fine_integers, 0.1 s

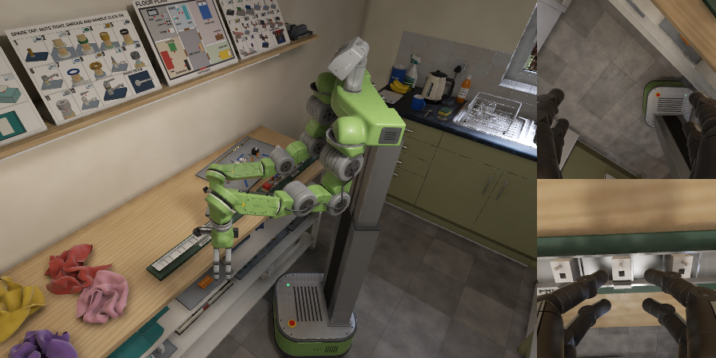R 533 0 928, 0 0 -100, -65 -76 0, 37, tips 18 -26 147, 18 27 147, -18 25 147, -18 -26 147. L 480 423 1146, 0 0 -100, 0 -100 0, 126, tips 18 74 147, 18 -74 147, -18 -74 147, -18 74 147. Base. Camera 411 1206 2068, -6 -80 -60, -100 4 5
53305,-31,92812,29433,-10900,-66,3659,1825,-2596,14660,1842,2663,14679,-1842,2542,14662,-1842,-2603,14685,48026,42292,114586,31410,-2,-32,12610,1842,7399,14658,1842,-7408,14654,-1842,-7408,14654,-1842,7406,14655,0,0,0

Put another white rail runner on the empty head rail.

52289,-3361,94142,28942,-11883,-78,3641,1824,-2603,14658,1842,2633,14672,-1842,2573,14669,-1842,-2624,14679,48023,42247,114606,31425,-2,-10,12610,1842,7399,14658,1842,-7408,14654,-1842,-7408,14654,-1842,7406,14654,-3,7,2
